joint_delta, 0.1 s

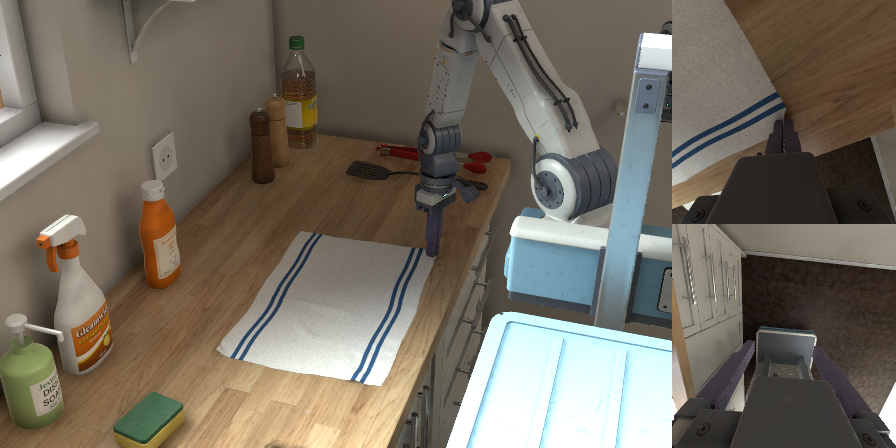R joints -36 22 107 0 52 36, 606 54 1109, 0 0 -100, 0 -100 0, 80. L joints 52 40 128 -8 13 24, 477 451 923, -3 1 -100, 93 -36 -3, 2. Torso joints 813. Camera -1005 106 1850, 81 30 -50, 34 -94 -2

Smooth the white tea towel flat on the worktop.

R500500499500501500500 L508502504495494497498
